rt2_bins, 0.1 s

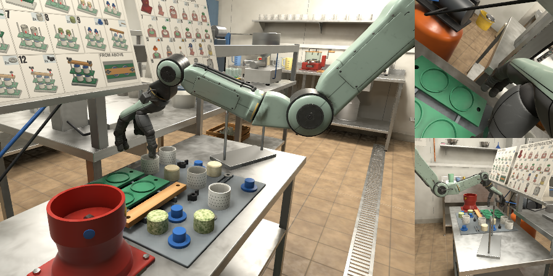R 772 -52 131, -2 0 -100, 94 -34 -2, 92, tips 19 1 149, 31 112 150, 8 112 150, -13 48 80. Base. Camera 424 715 442, 17 -93 -31, -98 -19 4

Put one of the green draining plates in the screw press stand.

0 140 134 120 128 128 128 51 128 128 128 128 128 128 128 128 128 128 128 128 128 128 128
